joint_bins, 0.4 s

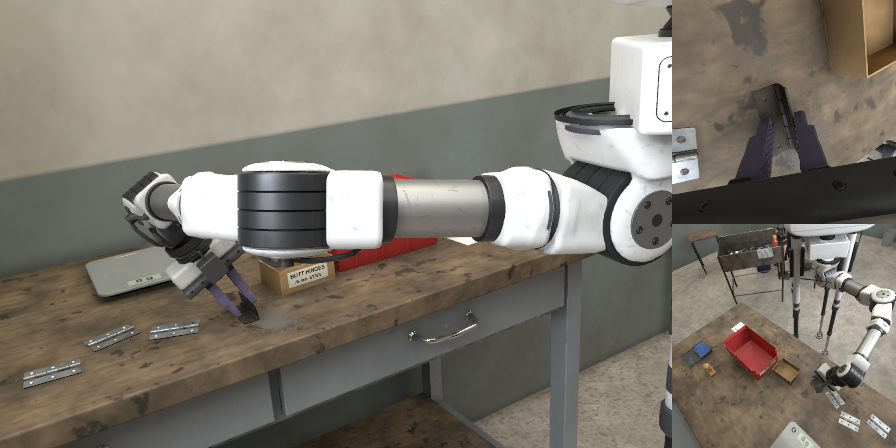R joints -33 99 101 76 49 85 8, 773 -119 21, -34 -34 -88, -62 -62 48, 22. Torso joints 630. Camera 342 683 413, 29 -91 -29, -96 -28 -9

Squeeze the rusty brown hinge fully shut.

129 123 126 119 122 135 134 45 128
